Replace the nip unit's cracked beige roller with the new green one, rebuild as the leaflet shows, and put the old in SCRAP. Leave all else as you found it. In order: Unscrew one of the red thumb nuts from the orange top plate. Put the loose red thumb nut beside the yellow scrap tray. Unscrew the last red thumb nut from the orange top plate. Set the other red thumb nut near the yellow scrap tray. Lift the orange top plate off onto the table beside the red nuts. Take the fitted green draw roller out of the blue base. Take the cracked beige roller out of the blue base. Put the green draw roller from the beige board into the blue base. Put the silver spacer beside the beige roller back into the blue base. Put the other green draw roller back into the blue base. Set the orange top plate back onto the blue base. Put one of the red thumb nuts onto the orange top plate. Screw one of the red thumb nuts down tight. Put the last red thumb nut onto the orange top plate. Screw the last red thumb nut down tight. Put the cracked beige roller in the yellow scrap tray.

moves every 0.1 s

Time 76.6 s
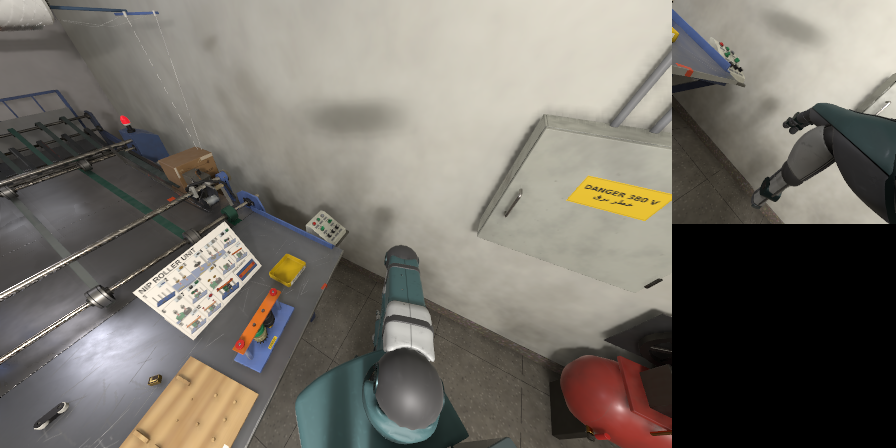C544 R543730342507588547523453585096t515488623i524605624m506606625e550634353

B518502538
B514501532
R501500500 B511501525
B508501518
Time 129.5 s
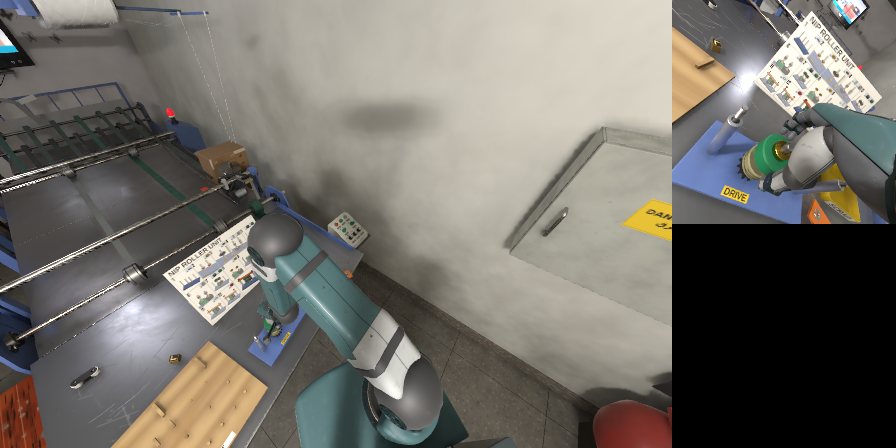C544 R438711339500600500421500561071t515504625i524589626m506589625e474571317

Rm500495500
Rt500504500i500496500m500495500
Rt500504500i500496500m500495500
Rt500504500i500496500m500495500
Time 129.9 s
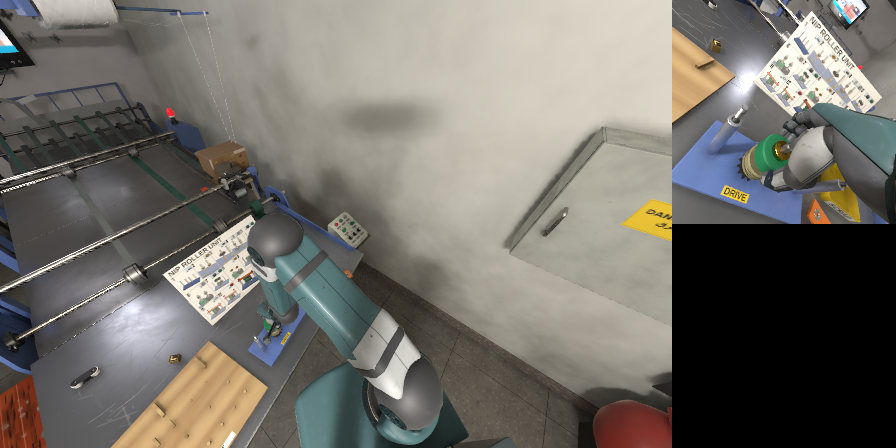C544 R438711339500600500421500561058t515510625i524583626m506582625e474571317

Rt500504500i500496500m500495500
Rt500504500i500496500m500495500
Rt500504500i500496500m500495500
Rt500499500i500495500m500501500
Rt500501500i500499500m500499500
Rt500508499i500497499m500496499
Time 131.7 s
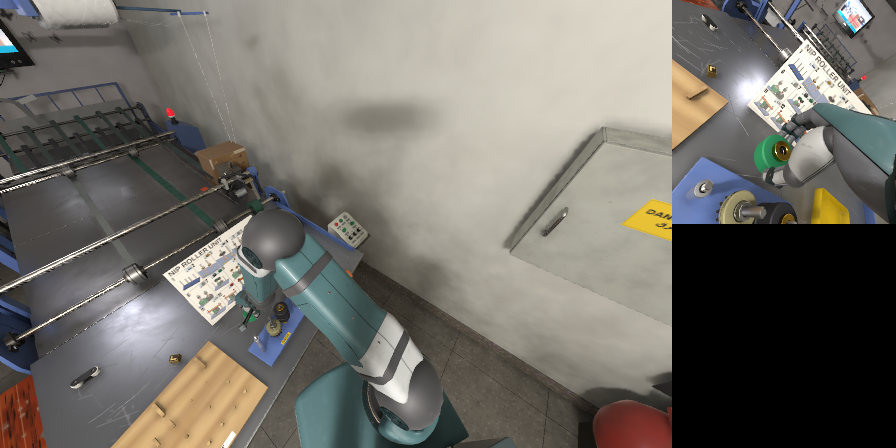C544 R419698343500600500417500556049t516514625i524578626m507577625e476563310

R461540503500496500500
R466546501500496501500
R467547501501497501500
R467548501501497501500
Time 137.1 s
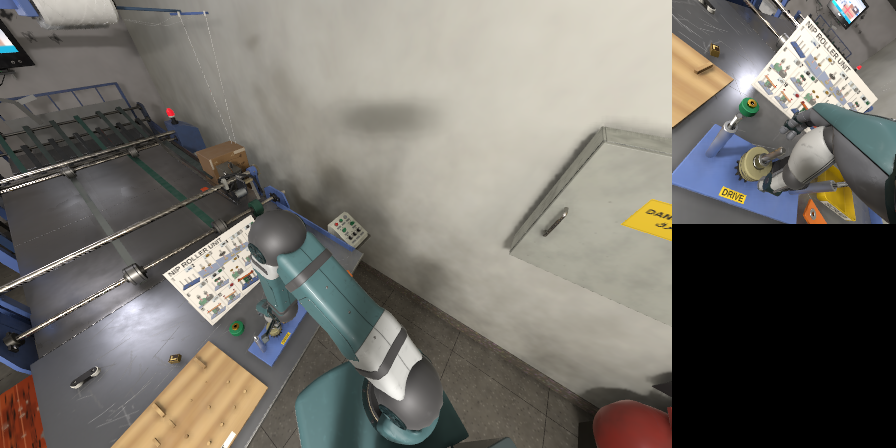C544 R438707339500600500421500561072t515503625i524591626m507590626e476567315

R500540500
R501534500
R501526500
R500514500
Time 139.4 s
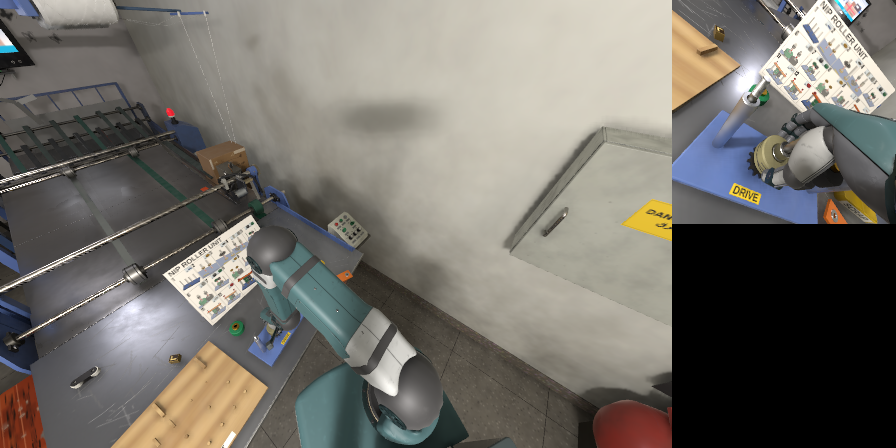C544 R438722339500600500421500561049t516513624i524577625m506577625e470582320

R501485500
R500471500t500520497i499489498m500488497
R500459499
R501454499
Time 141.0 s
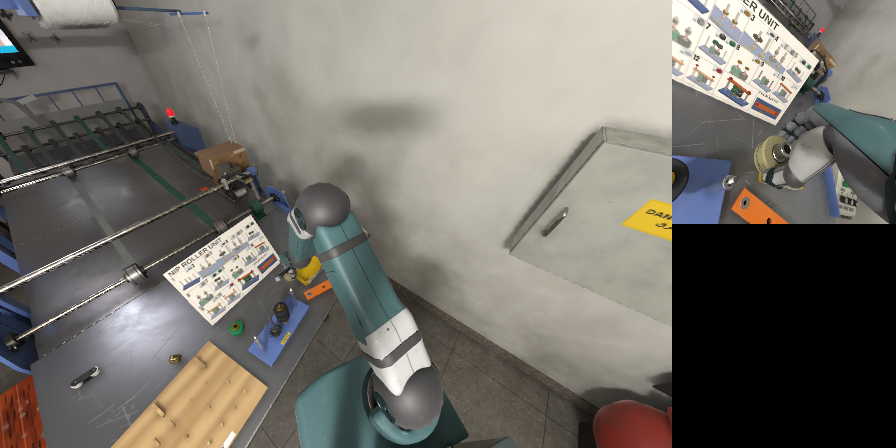C544 R453693385500600500445500584048t515513624i524576625m506576625e494561327

R529524544500509500500
R530527542500509500500
R532528540501509500500
R533527539501509500500
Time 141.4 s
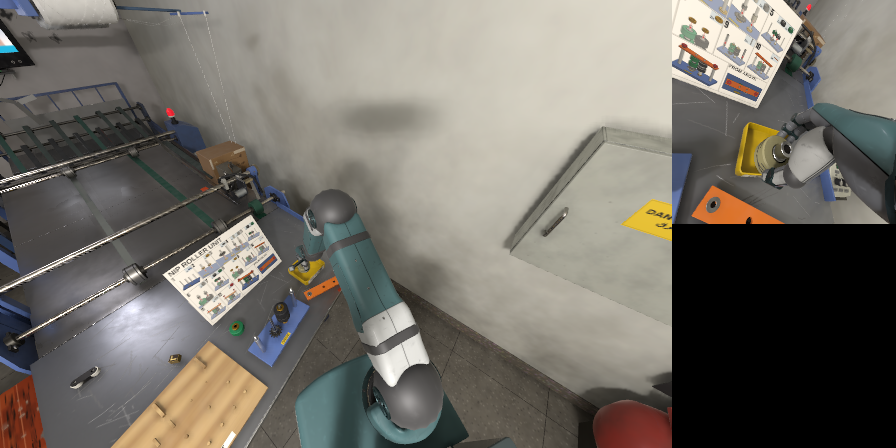C544 R465704402500600500457500590048t515513624i524576625m506576625e499573338

R534526538501509500500
R536526538501509500500
R538526536501508500500
R539525534501508500500
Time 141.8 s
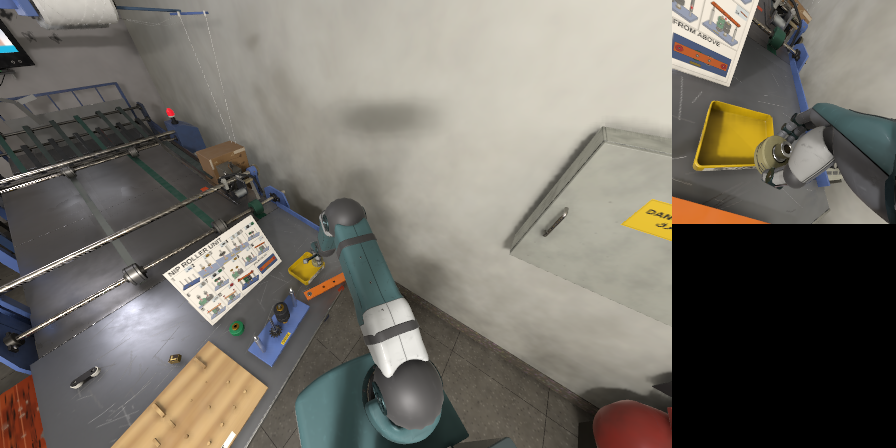C544 R479715417500600500468500595048t515513624i524576625m506576625e505585347

R539525533501508500500
R541525532501508500500
R542525531500508500500
R541525529500508500500
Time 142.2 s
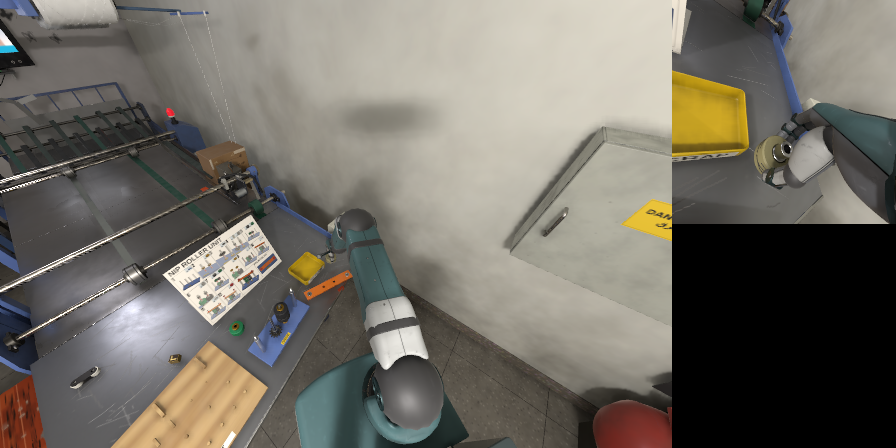C544 R495725430500600499480501598048t515513624i524576625m506576625e514598353

R534528522501507500500
R524528515501504500500
R513520507501502500500
R505509503
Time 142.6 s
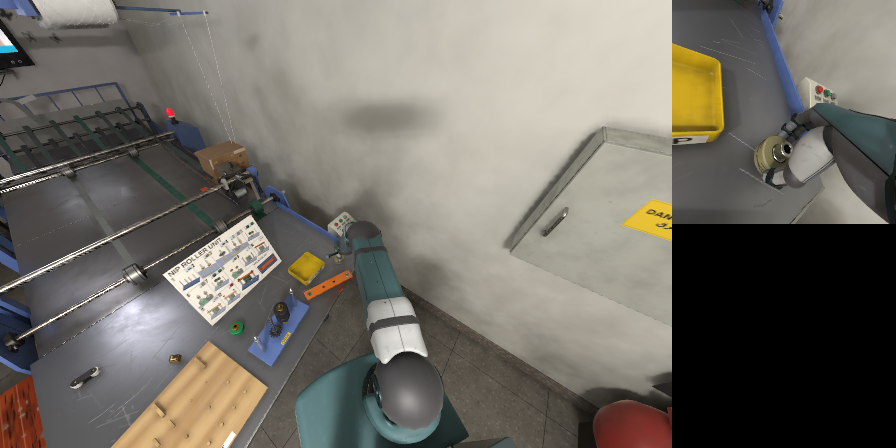C544 R503735436500600500485500599048t515513624i524576625m506576625e519611356

R501504500
R500505500
hold
R500501500
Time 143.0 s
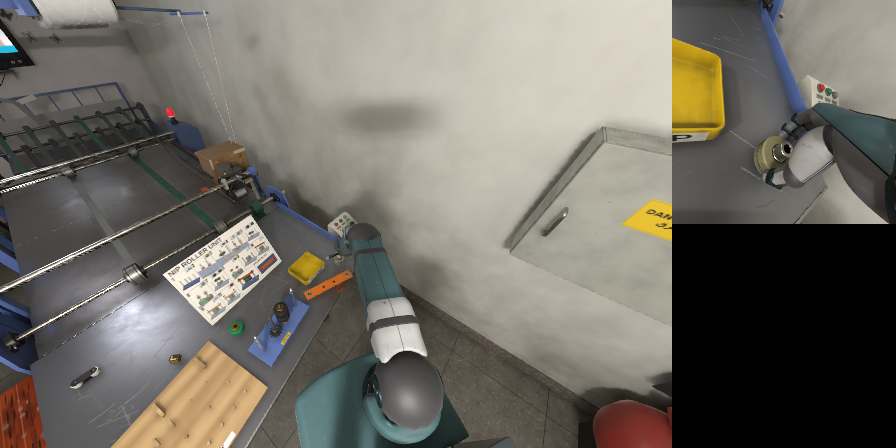C544 R503737436500600500485500599048t515513624i524576625m506576625e519613356

hold
hold
R500500500t500510499i499495500m500494499
Rt500501500i500499500m500499500
Rt500498500i500502500m500502500
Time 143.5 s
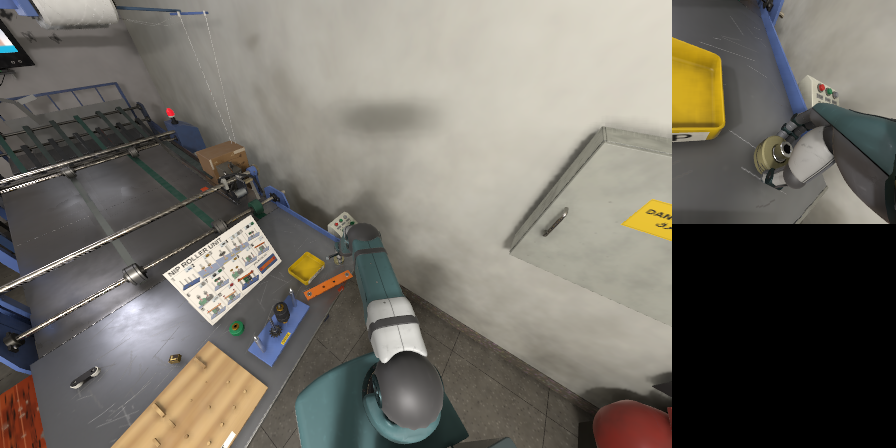C544 R503737436500600500485500599050t515512624i524577625m506577626e519613356

Rt500496500i500504500m500504500
Rt500491500i500512500m500512500
Rt500489500i500513500m500513500
Rt500494500i500509500m500510500
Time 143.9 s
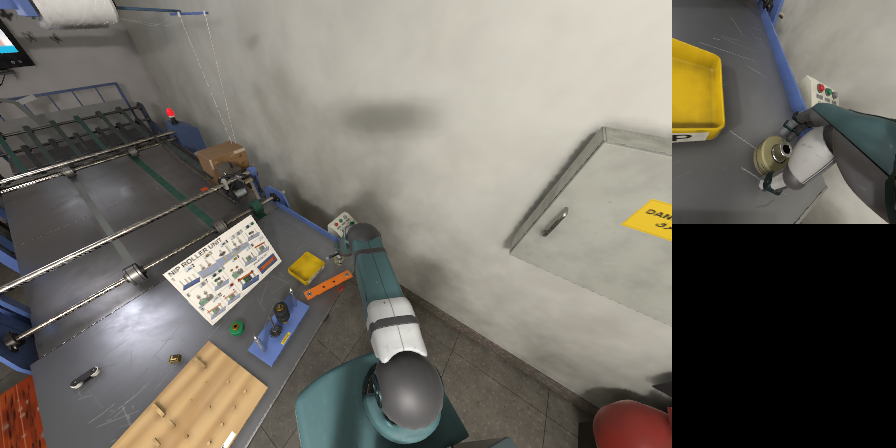C544 R503737436500600500485500599072t515502625i524589625m506589626e519613356

Rt500499500m500504500
hold
hold
R500492500
R500484500
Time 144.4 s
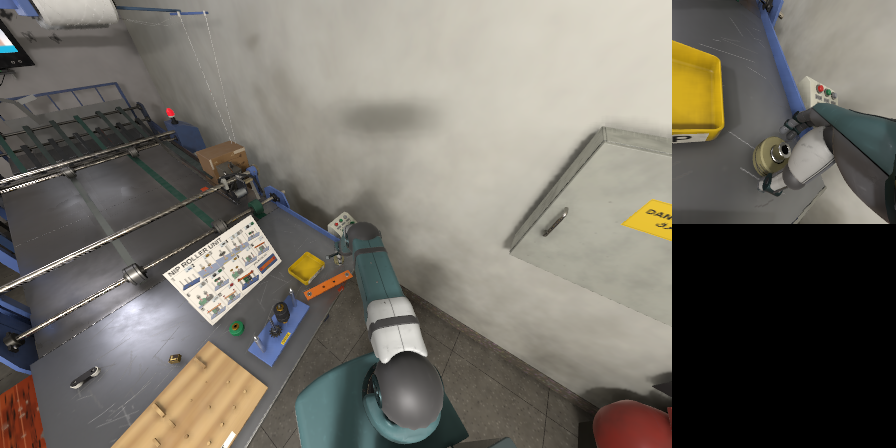C544 R503736436500600500485500599073t515503625i524590625m506591626e519612356

R500475500
R498471499
R484470497500497500500
R467473494500494500500
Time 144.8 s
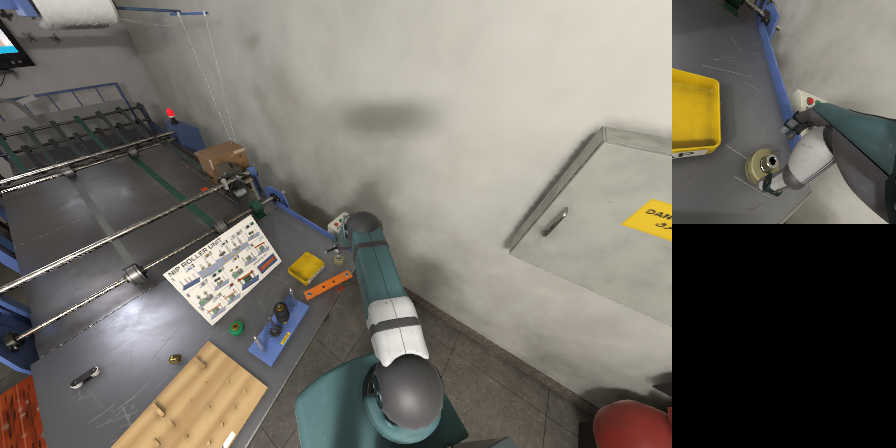C544 R499723435500600501482499598073t515503625i524590625m506591626e518602355

R453481491500492500500
R447489488499491500500
R445494485499490500500
R445493484500490500500
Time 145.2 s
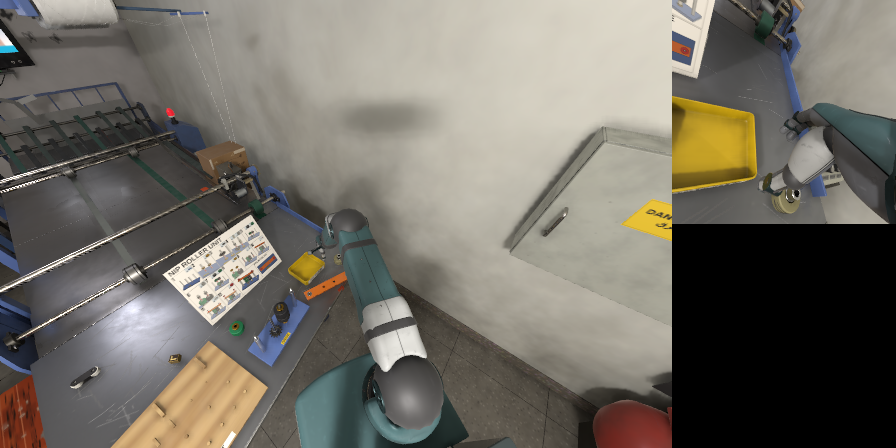C544 R478719430500600500470500595073t515503625i524590625m506591626e508597352

R445493482500490500500
R445494481500490500500
R446494479500491500500
R447494477500491500500
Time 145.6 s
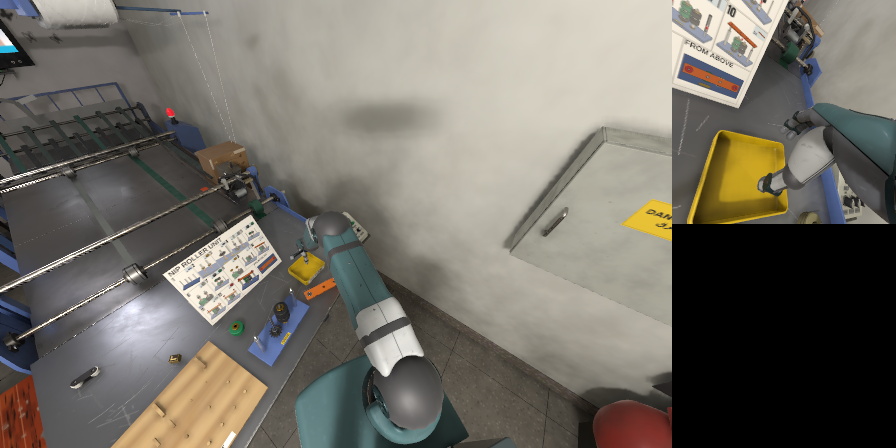C544 R457716422500600500457500590073t515503625i524590625m506591626e498595347

R448493474500491500500
R448493472500491500500
R449493471500491500500
R451494470500490500500
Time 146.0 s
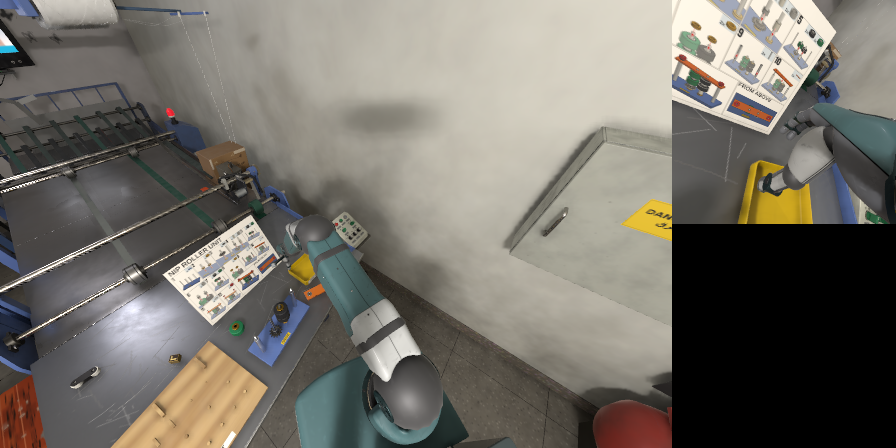C544 R436713411500600500445500583073t515503625i524590625m506591626e488593342

R452494468500490500500
R453493466500491500500
R454492464500491500500
R455492463500491500500
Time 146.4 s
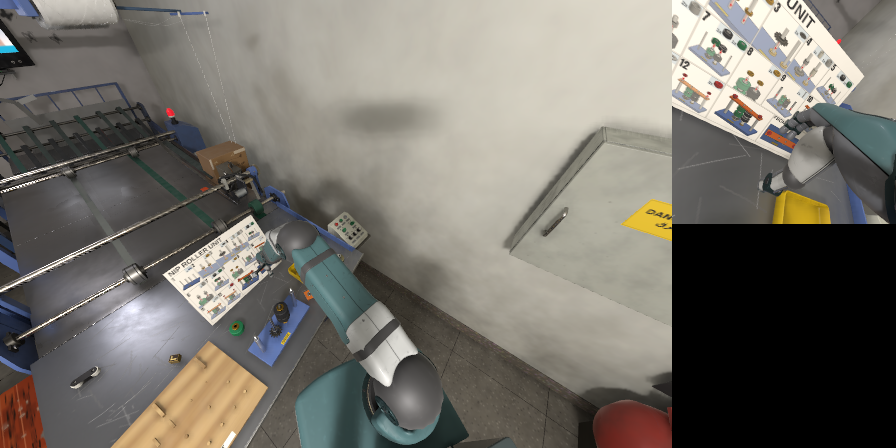C544 R418710397500600500434500575073t515503625i524590625m506591626e479592335

R456495461500491500500
R458498460500491500500
R459501458500491500500
R460502457500491500500
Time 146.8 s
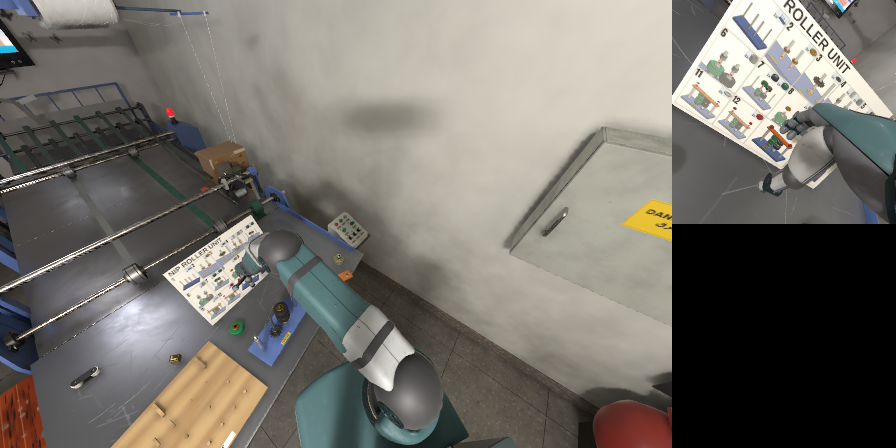C544 R401710380500600500424500565073t515503625i524590625m506591626e471591327

R462501455500490500500
R464500455500490500500
R466500453500491500500
R467500452500491500500
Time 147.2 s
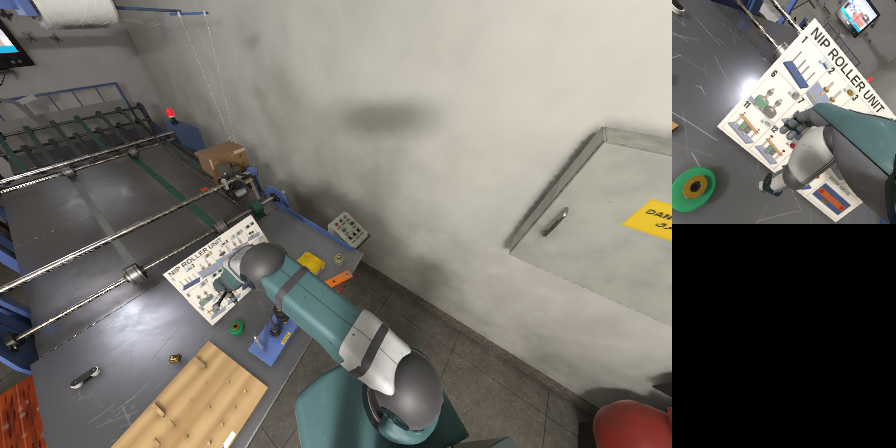C544 R387710362500600500416500554073t515503625i524590625m506591626e464592318

R468498451500491500500
R470498450500491500500
R472499449500491500500
R474502448500491500500
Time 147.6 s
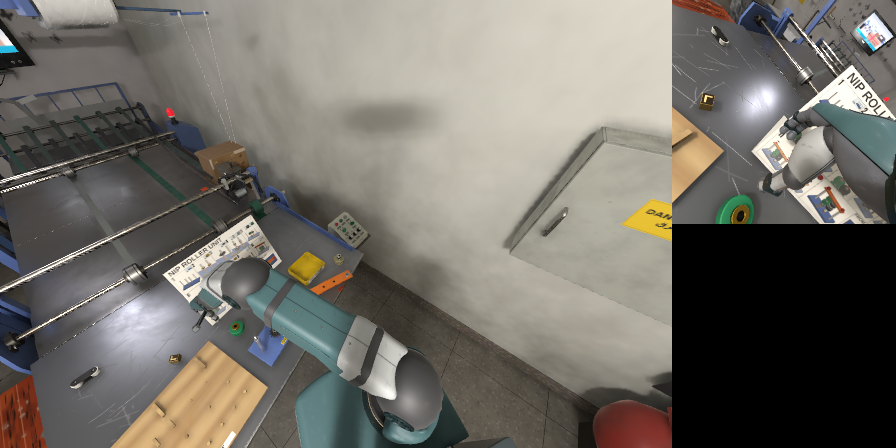C544 R375710342500600500409500543073t515503625i524590625m506591626e458592308

R475504447500491500500
R477504446500491500500
R480503445500491500500
R481503445500491500500
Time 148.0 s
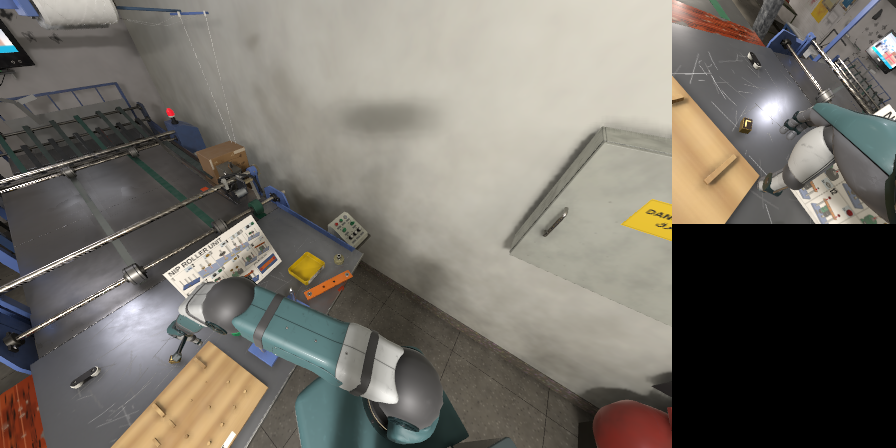C544 R368711323500600500405500532073t515503625i524590625m506591626e454594298

R483503444500490501500
R485502444500490501500
R487502443500491500500
R489503443499491500500
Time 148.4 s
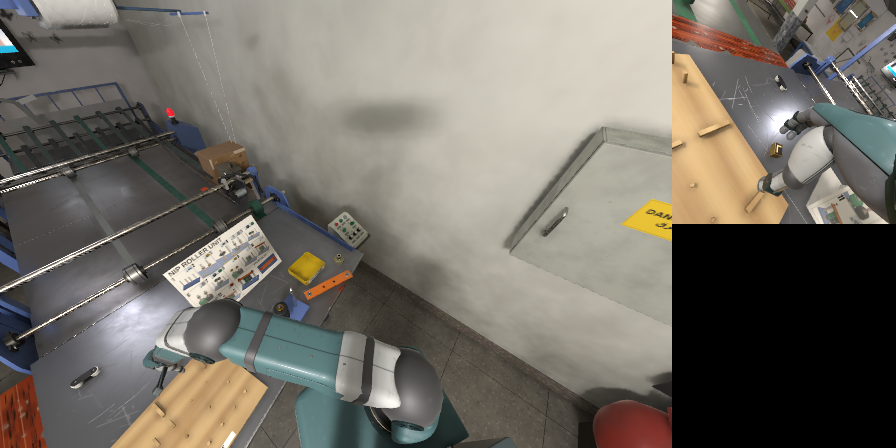C544 R361712297500600500401500517073t515503625i524590625m506591626e450596287

R491503443500491500500
R492503442500491500500
R494502442500491500500
R496502442500491500500
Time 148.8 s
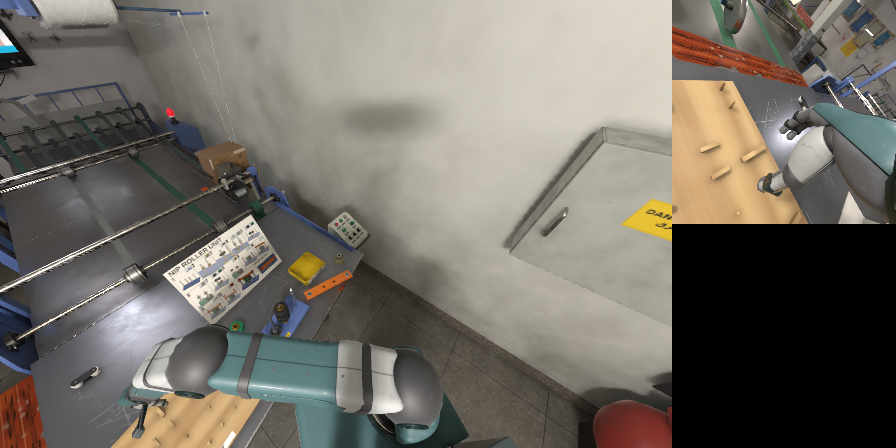C544 R358714274500600500400500504073t515503625i524590625m506591626e449597276

R499502442500491500500
R501503441500490500500
R502503441500491500500
R504502442500491500500
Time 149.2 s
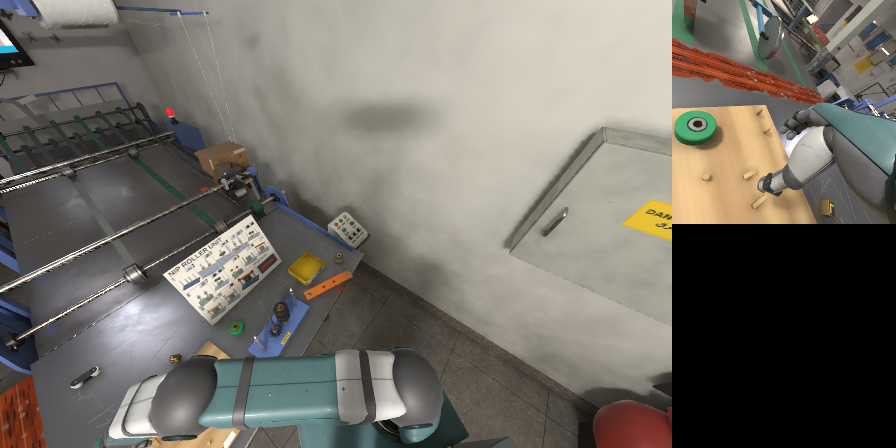C544 R359715251500600500400500490073t515503625i524590625m506591626e449599265

R507502442500491500500
R508504444500491500500
R508511451500492500500
R507517461500494501500
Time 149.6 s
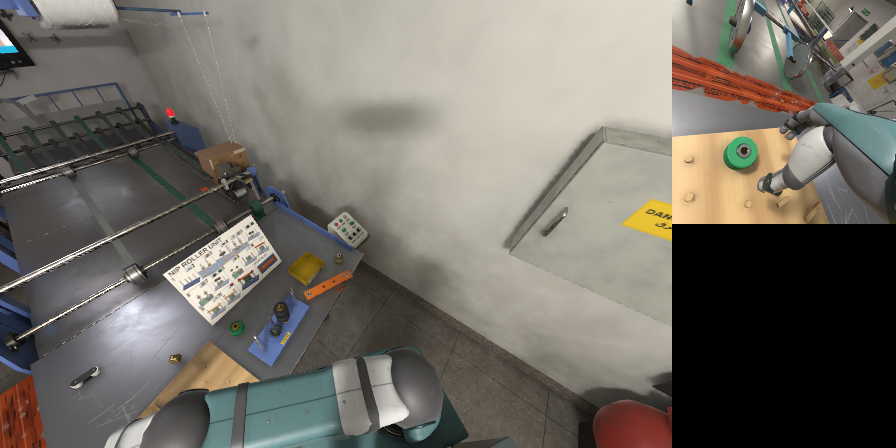C544 R362718230501600501402501478073t515503625i524590625m506591626e449601255

R505518478
R502513491499499500500
R500509498
R500506499
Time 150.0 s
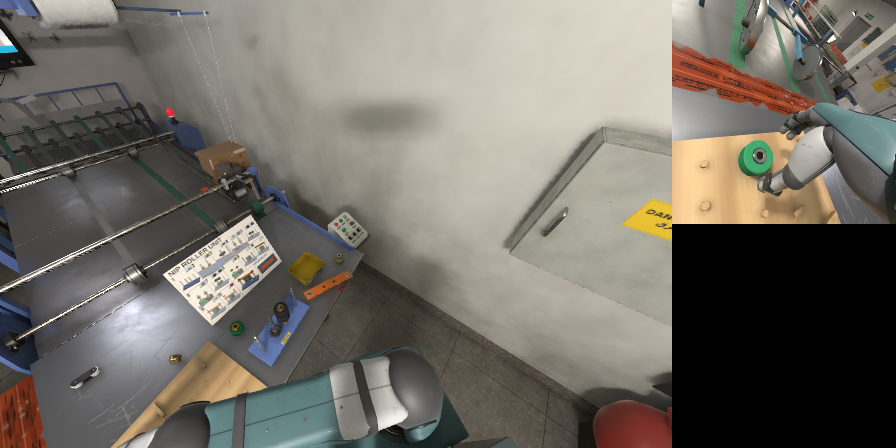C544 R363723226500600500403500476073t515503625i524590625m506591626e450607251

R501504500
R500502500
hold
hold
hold
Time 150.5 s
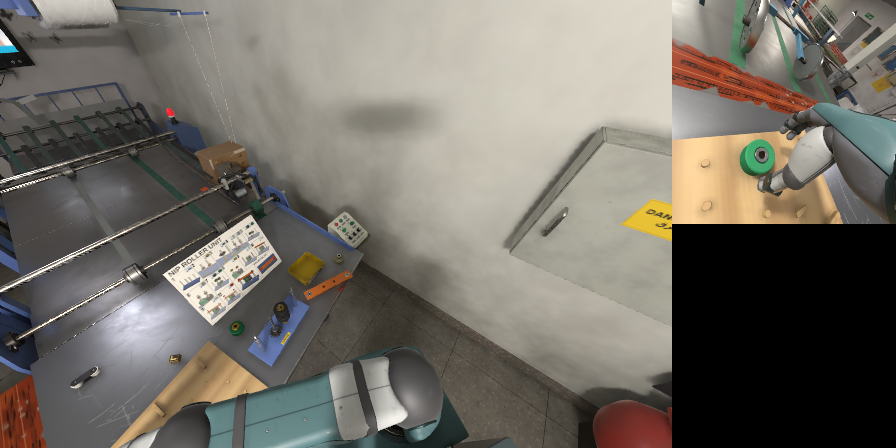C544 R363724226500600500403500476073t515503625i524590625m506591626e449608251

R501508496500499500500
R502516493
R503525494500499500500
R501525497
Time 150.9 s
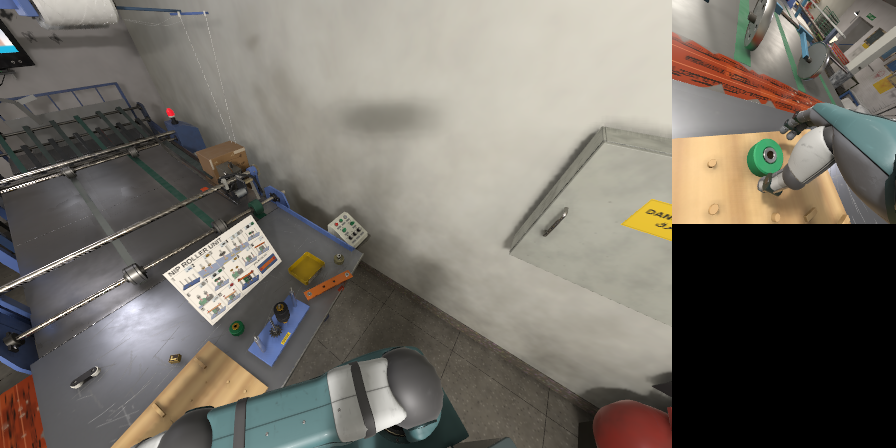C544 R363730224500600500403500475073t515503625i524590625m506591626e449614250

R501518500
hold
hold
hold
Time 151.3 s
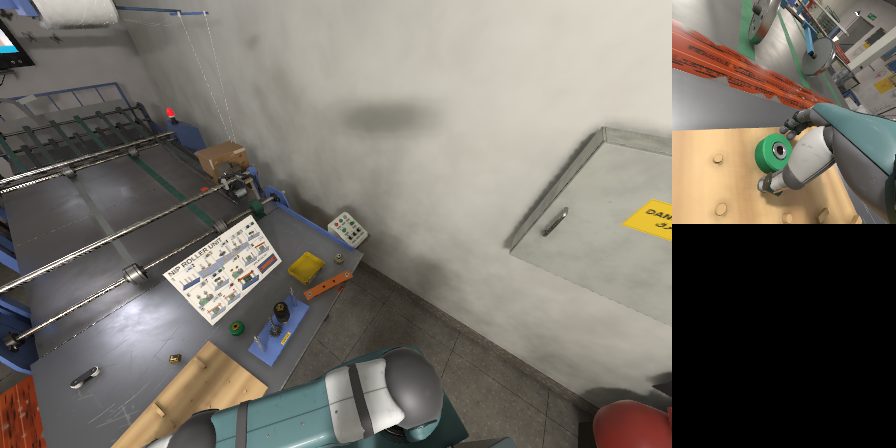C544 R363734224500600500403500475073t515503625i524590625m506591626e450618250

R500500500
Rt500504500i500495500m500495500
hold
Ri500495500m500495500
Rt500504500i500495500m500495500
Ri500495500m500495500
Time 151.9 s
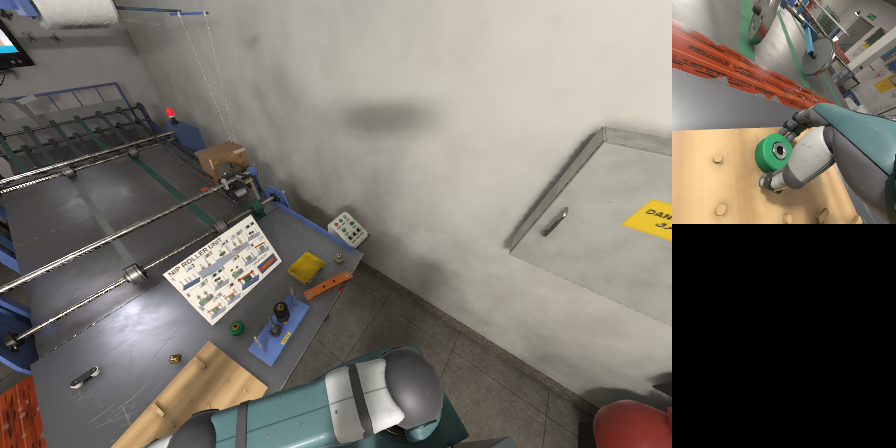C544 R363735224500600500403500475063t515507625i524584625m506585626e450618250

Rt500504500i500495500m500495500
Rt500504500i500495500m500495500
Rt500504500i499500500m500494500
Rt500504500i500501500m500494500
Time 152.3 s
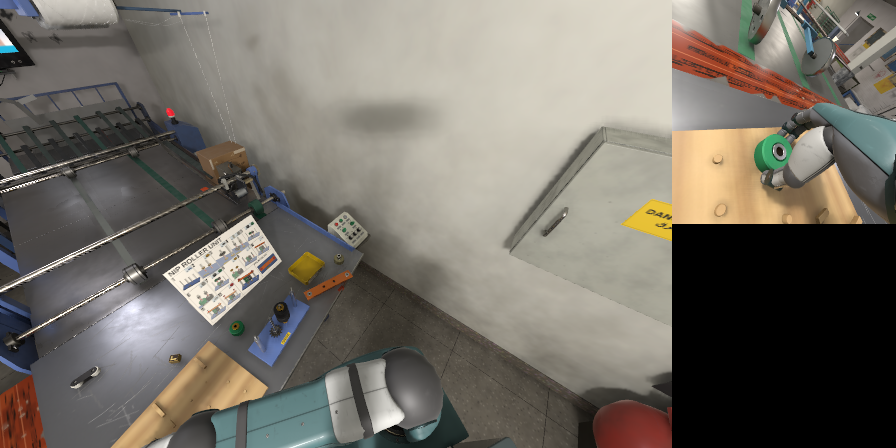C544 R363734224500600500403500475054t515511625i524580625m506580626e450618250

Rt500504500m500499500
Rt500500499i500499500m500499499
Rt500507499i500495500m500495498
Rt500514498i499492499m500490497
Rt501519497i499490499m500488497
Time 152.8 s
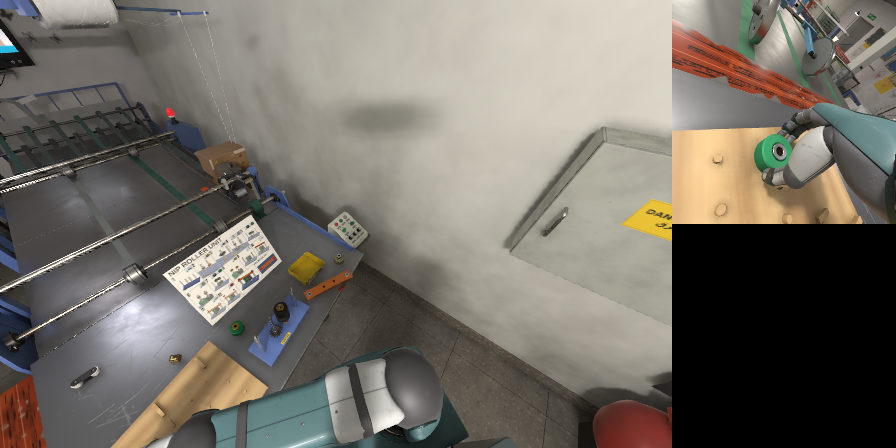C544 R363735224500600500403500475049t515514624i524579625m506577625e450618250

hold
R501494500t501520497i499490499m500488497
R501488502500500501500
R502479514500502501500
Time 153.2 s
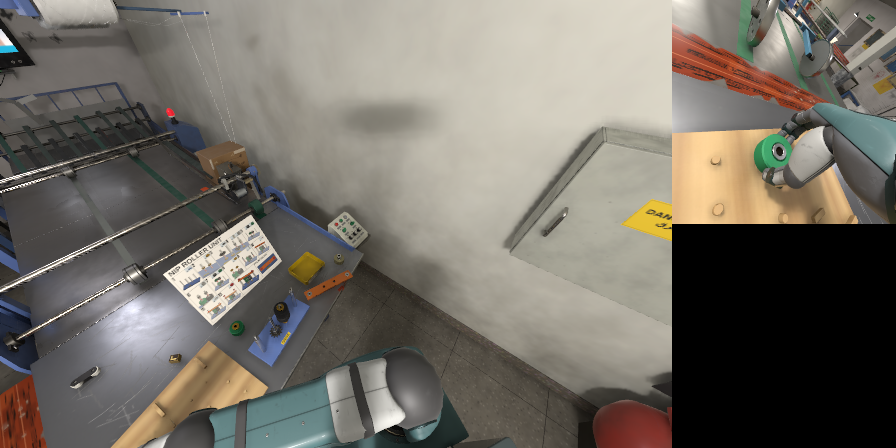C544 R364732225499600500403499475048t515514624i524578625m506576625e450616251

R505473530500505500500
R508474544500507500500
R510479553500508500500
R512483556500509499500
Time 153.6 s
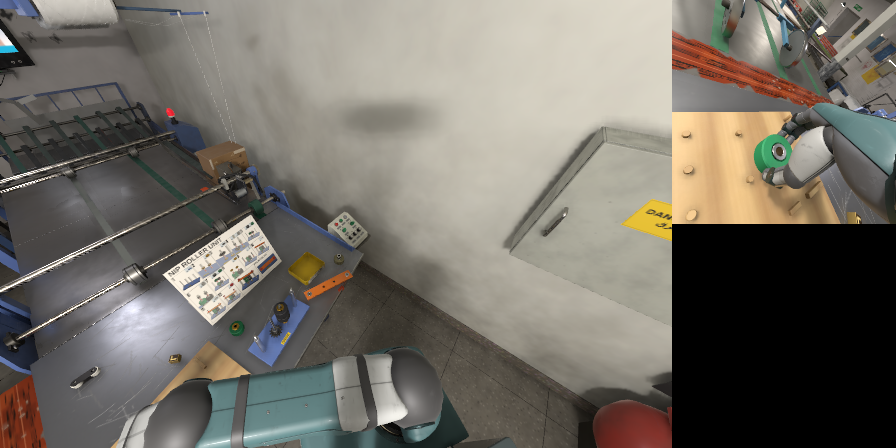C544 R366722243499600500401499485048t515514624i524578625m506576625e449602258

R513483557500509499500
R516484557500509499500
R518483556500510500500
R520483555500510500500
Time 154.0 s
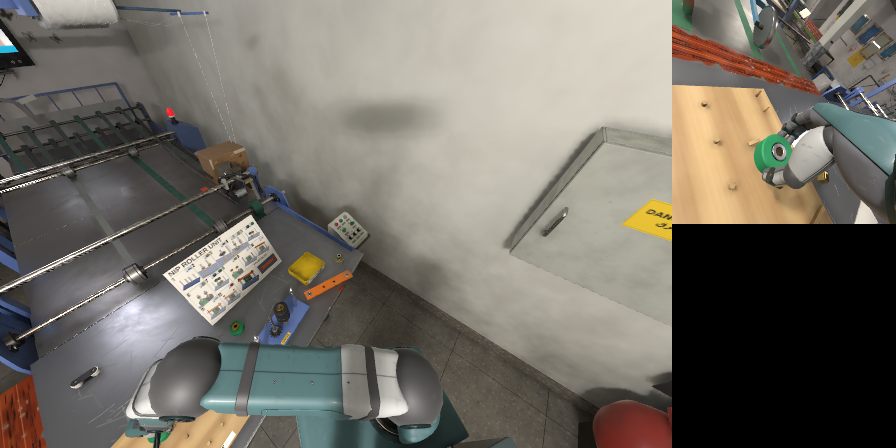C544 R373715265499600499400499499048t515514624i524578625m506576625e450591269

R522483554500509500500
R524483554501509499500
R526483553500510499500
R529483552500510499500
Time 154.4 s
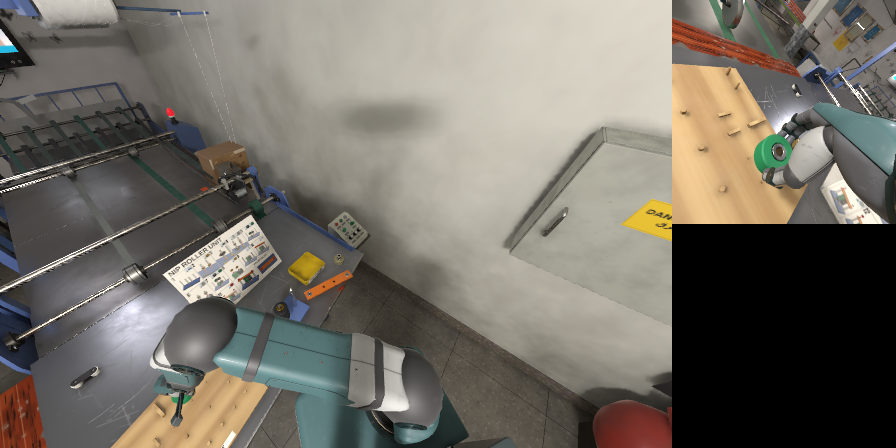C544 R383709286499600500401499513048t515514624i524578625m506576625e454580280

R531483550500510500500
R532482548500510500500
R534482547500510500500
R536482546500510499500
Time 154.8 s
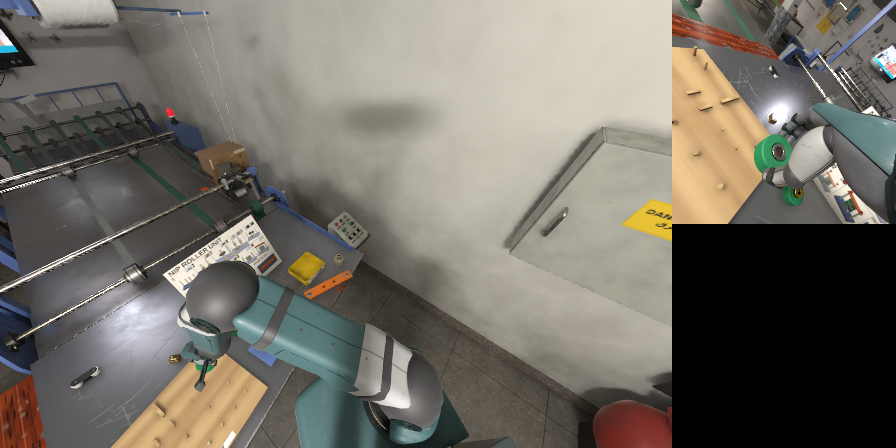C544 R396701305499600500404499527048t515514624i524578625m506576625e461571290

R538482544500511499500
R540481542500511499500
R542480540500511500500
R544480538500511500500
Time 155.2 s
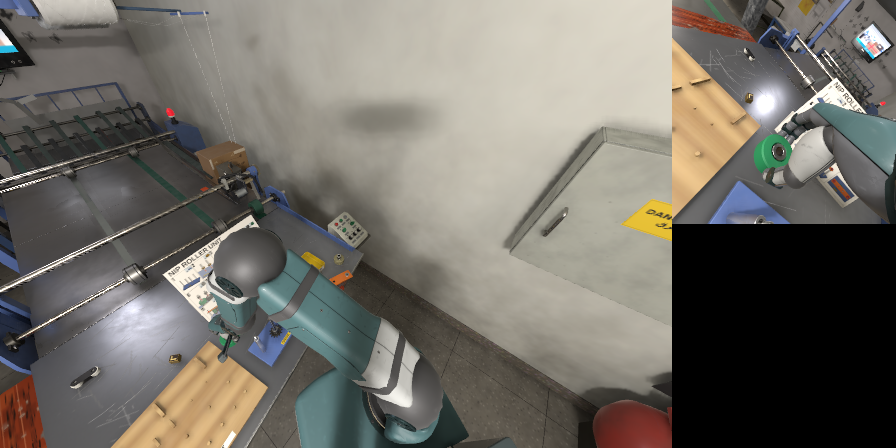C544 R412694322499600500409499542048t515514624i524578625m506576625e471561298

R546483537500511499500
R548488535500511499500
R549493532500512499500
R545502528500511500500
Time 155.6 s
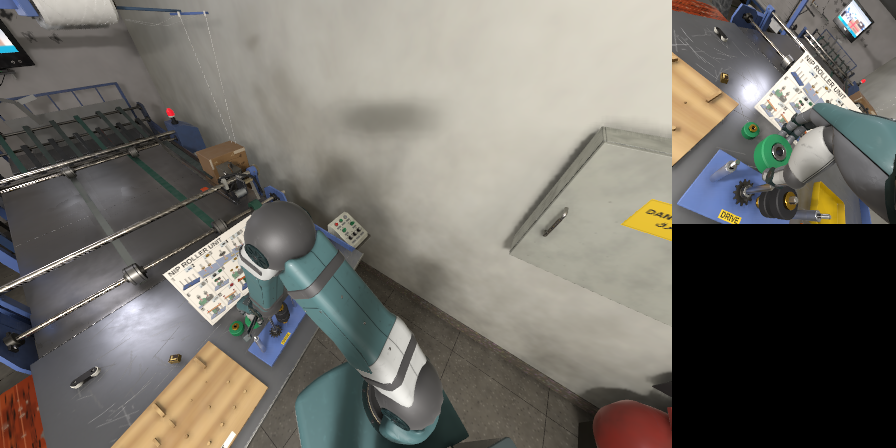C544 R429689333499600500416500555048t515514624i524578625m506576625e481554304

R537510522501509500500
R523514513500505499500
R509512506
R502508502
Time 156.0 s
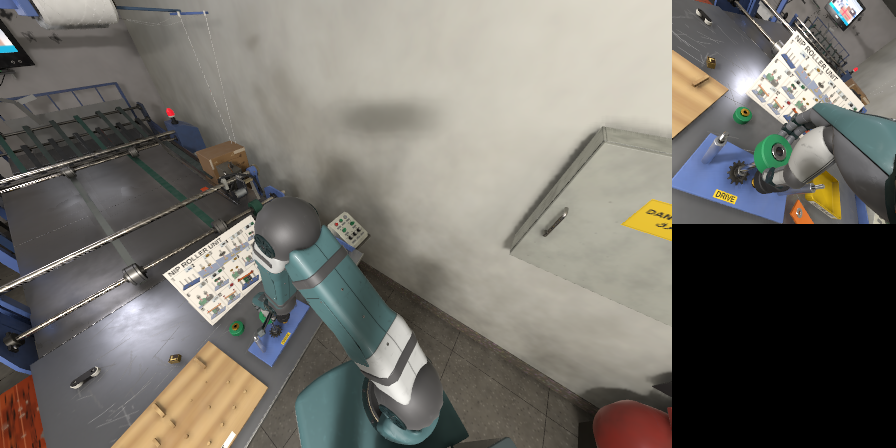C544 R438694339500600500421500561048t515514624i524578625m506576625e483556310

R501506501
R501503501
R500502501
hold
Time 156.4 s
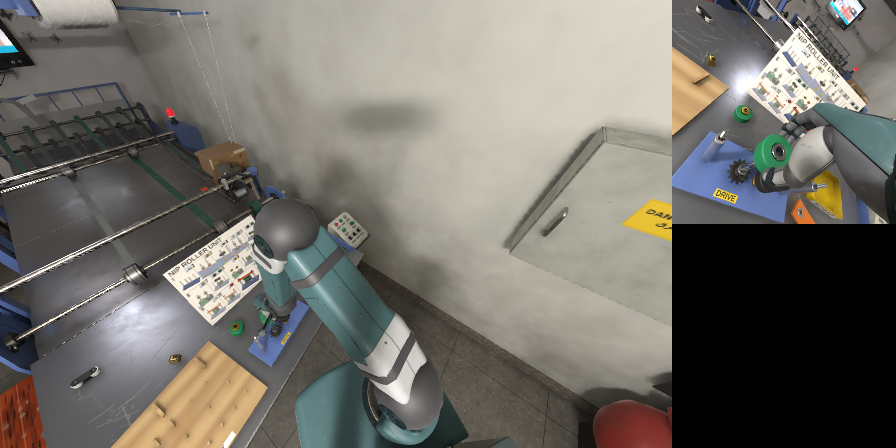C544 R438696339500600500421500561048t515514624i524578625m506576625e482558311

R500500500
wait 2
R500500501
R499501501
R499502501
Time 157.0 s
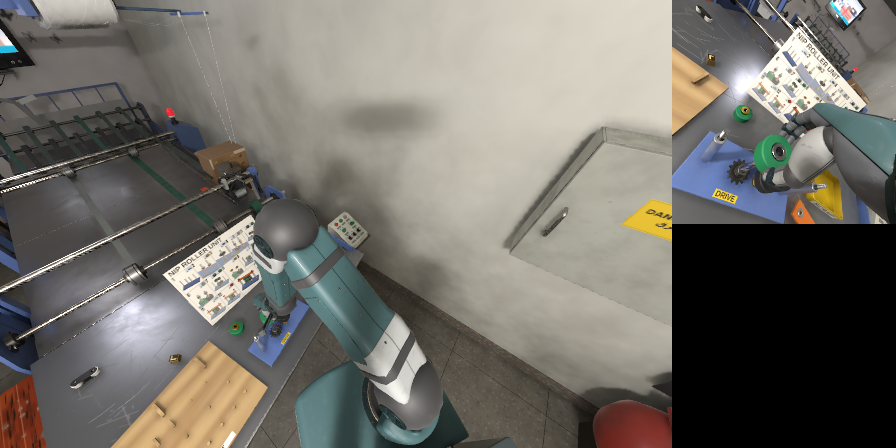C544 R438696340500600500421500561048t515514624i524578625m506576625e481558311

R500503500
R501503500
R501503500
R500503500t502520497m499489498
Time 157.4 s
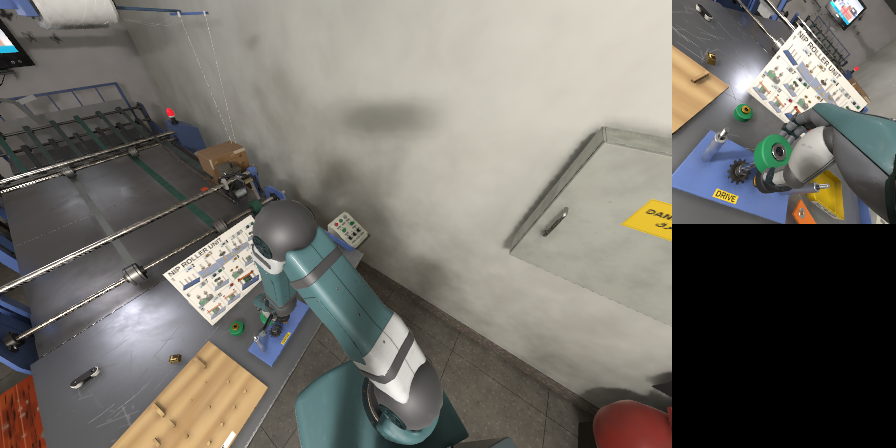C544 R438698340500600500421500561048t515514624i524578625m506576625e481559312

R500504500
R500503500
R500502500
R500501500
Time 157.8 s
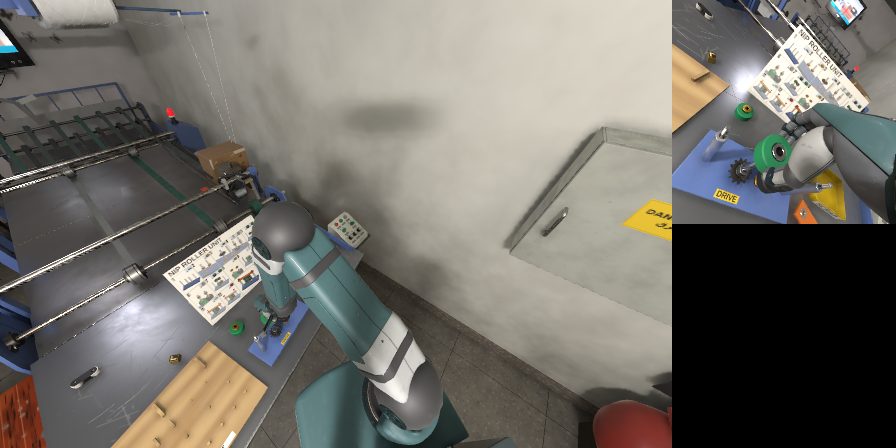C544 R438699340500600500421500561048t516514624i523578625m506576626e480561312

hold
hold
hold
R500506500
R500513500
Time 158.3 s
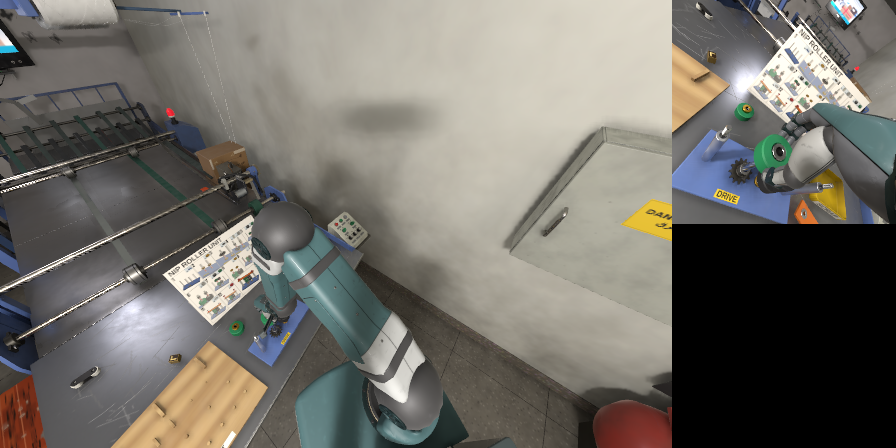C544 R438700340500600500421500561048t516514624i523578625m506576626e479561313

R500524500
R500532500
R500537500
R500537500
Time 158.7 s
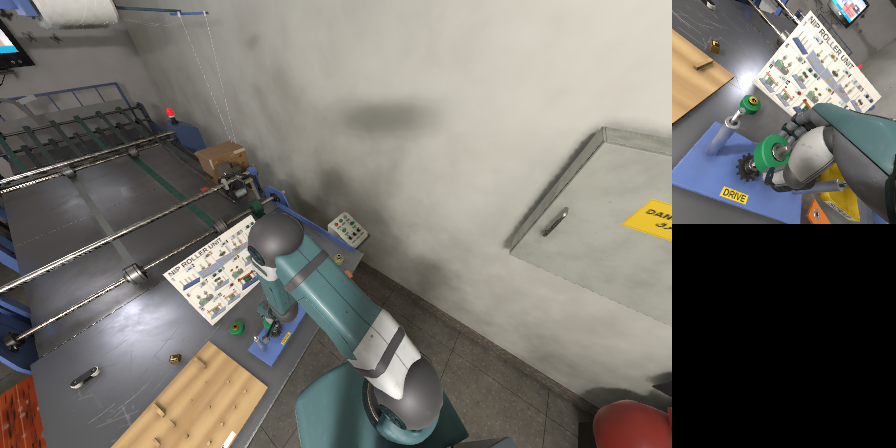C544 R438712340500600500421500561048t516514624i523578625m506576626e474572317

R501531500
R500523500501500501500t500521497
R501512500
R500504500
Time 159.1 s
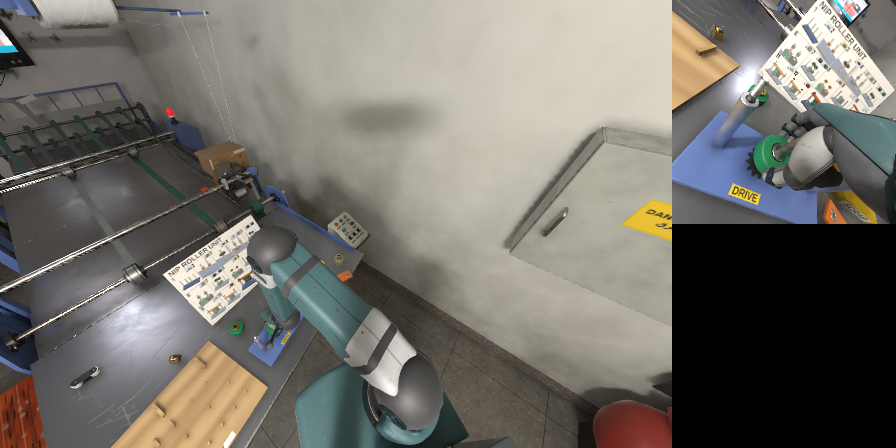C544 R438722340499600500421499561048t515514624i523577625m506576626e470582320

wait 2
Rt500511499i500495499m500495499
Rt501500500i500501500m500499500
Rt500498500i500502500m500502500
Rt500496500i500504500m500504500
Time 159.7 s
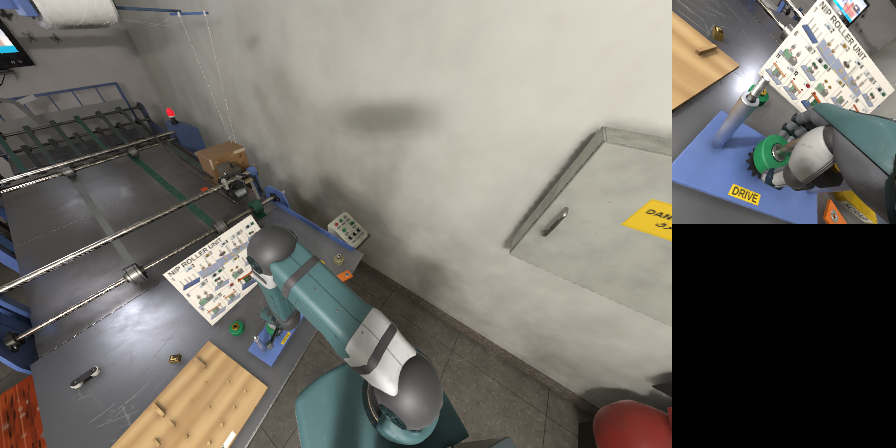C544 R438722340499600501421499561051t515512624i524579625m506577626e470582320

Rt500491500i500510500m500513500
Rt500489500i500511500m500514499
Rt500493500m501510499
Rt500498500
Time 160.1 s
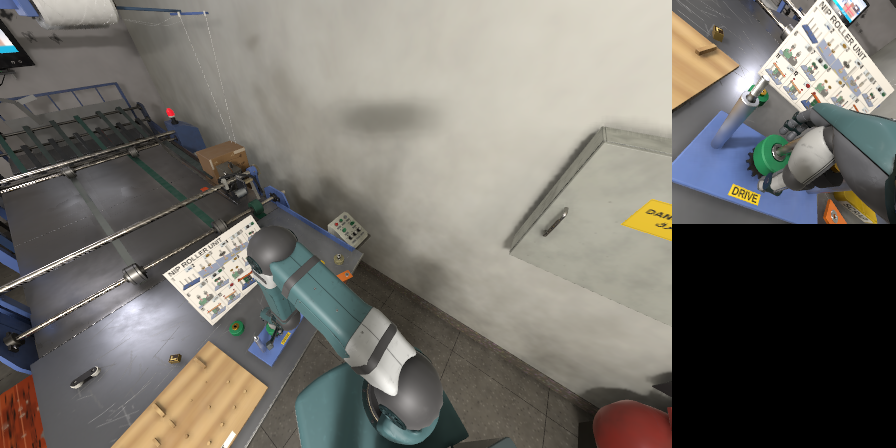C544 R438722340499600501421499561073t515502625i524589625m506590625e470582320

Rt500501500m501500500
hold
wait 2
R501489500
R501477500
